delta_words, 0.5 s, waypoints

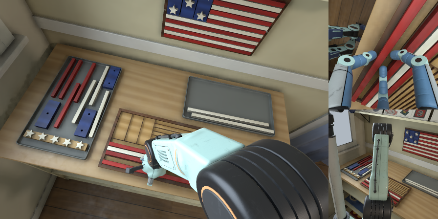R 33 773 129, -4 100 -7, 20 8 98, 33, tips 0 -24 147, 21 12 146, -21 12 147. Base. Camera 1647, 9 88 46, 99 -10 0

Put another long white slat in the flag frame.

R right 20 up 40 away 20 close 1t500500499i499500500m500500500 B500500500
